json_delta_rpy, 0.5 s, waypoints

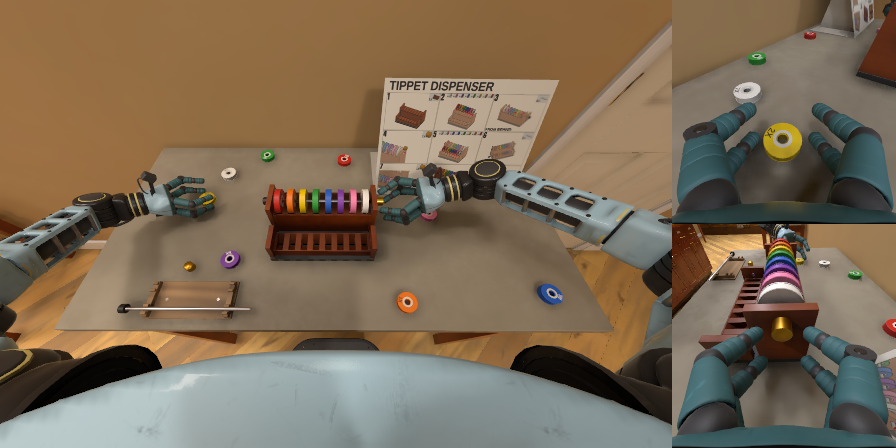R 464 -126 85, 1 91 -42, 100 -2 -1, 40, tips 19 -29 131, 19 28 131, -19 27 131, -19 -27 131. L 539 385 33, 53 -76 -38, -82 -57 0, 57, tips 19 37 131, 19 -36 131, -19 -36 131, -19 37 131. Base. Head 0 58. Camera 122 1 542, 53 0 -85, 0 -100 0

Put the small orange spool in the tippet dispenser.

{"right": {"position": {"x": -6.3, "y": -24.9, "z": 2.8}, "rotation": {"roll": 0.0, "pitch": 0.0, "yaw": 0.2}, "thumb": {"thumb_x": 0.0, "thumb_y": 0.7, "thumb_z": 0.1}, "index": {"index_x": 0.0, "index_y": 0.9, "index_z": -0.2}, "middle": {"middle_x": 0.0, "middle_y": 0.5, "middle_z": -0.1}, "ring": {"ring_x": 0.0, "ring_y": -1.4, "ring_z": 0.0}}, "left": {"position": {"x": 0.0, "y": 0.3, "z": -0.1}, "thumb": {"thumb_x": 0.0, "thumb_y": 0.1, "thumb_z": 0.0}, "index": {"index_x": 0.0, "index_y": -0.3, "index_z": 0.0}, "middle": {"middle_x": 0.0, "middle_y": -0.4, "middle_z": 0.0}, "ring": {"ring_x": 0.0, "ring_y": 0.6, "ring_z": 0.0}}, "base": {"forward": 0.0, "left": 0.1, "turn_left": 0.0}}
